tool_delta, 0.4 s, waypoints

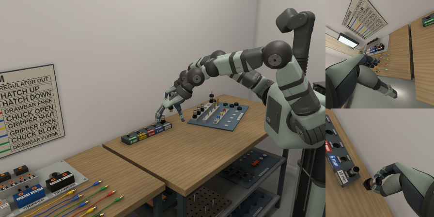R 36 566 1629, 1 100 0, -87 1 50, 17, tips 12 24 104, 21 53 105, 5 54 105, -8 36 47. L 21 424 1009, 0 100 0, 100 0 0, 81, tips 13 10 103, 18 -89 104, 3 -89 105, -11 -90 102. Base. Camera 1579, -1 35 94, 100 3 0

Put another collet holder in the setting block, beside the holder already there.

R598536510499500507485t501517494i498491497m500491497r500500500 L500500500500500500500
